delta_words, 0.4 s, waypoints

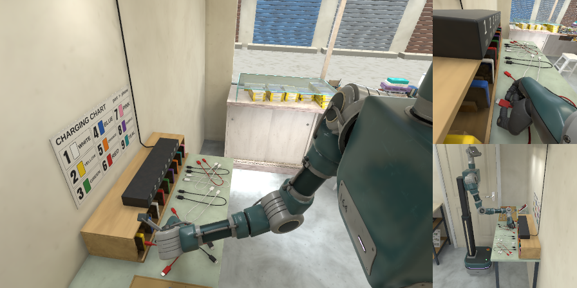R -167 734 540, -47 86 21, 41 0 91, 7, tips 17 32 106, 18 64 107, 6 43 74, -10 40 66, -21 39 59. Base. Camera 731, 2 54 84, 100 -3 0

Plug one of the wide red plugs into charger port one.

R down 5 near 2 tipaway 0 close 2t500503500i499503501m500501499r500500500l500500500 B500500500
